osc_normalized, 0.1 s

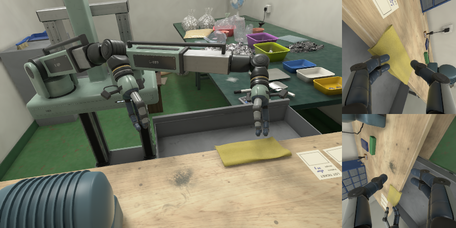R 499 243 1015, 62 25 -74, -69 -28 -67, 50, tips 0 -34 146, 12 33 147, -12 33 147. L 519 608 945, 78 -29 -55, 37 -50 79, 44, tips 0 34 146, 12 -28 146, -12 -28 147. Camera 1004 300 1369, -83 5 -55, 12 99 -9

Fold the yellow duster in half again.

[0.000, 0.000, 0.000, 0.000, 0.000, 0.000, 0.20, 0.000, 0.000, 0.000, 0.000, 0.000, 0.000, 0.000, 0.000, 0.000, -0.034, 0.036, -0.051, -0.121, -0.136, 0.144, 0.35, 0.000, -0.036, -0.006, 0.000, 0.033, -0.006, 0.000, 0.026, -0.006]
